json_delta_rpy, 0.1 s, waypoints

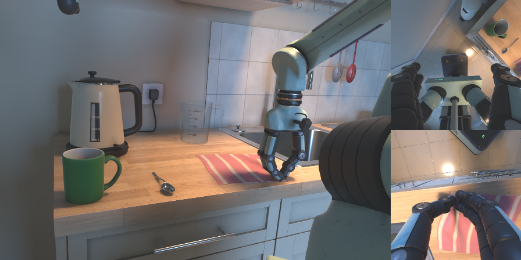R 198 -598 23, -1 0 -100, 82 57 -1, 0, tips 0 -10 176, 15 8 178, -15 8 178. L 448 -41 356, 0 0 -100, 0 -100 0, 152, tips 0 92 177, 15 -91 178, -15 -91 178. Camera 160 179 290, 33 -92 -23, -93 -35 6

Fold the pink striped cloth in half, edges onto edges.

{"right": {"position": {"x": 0.7, "y": 0.7, "z": 5.3}, "rotation": {"roll": 0.2, "pitch": -0.5, "yaw": -0.4}, "thumb": {"thumb_x": 0.0, "thumb_y": 4.0, "thumb_z": -1.0}, "index": {"index_x": 0.0, "index_y": -4.0, "index_z": -0.1}, "middle": {"middle_x": 0.0, "middle_y": -3.3, "middle_z": 0.2}}, "left": {"position": {"x": 0.0, "y": -0.5, "z": 0.0}}}
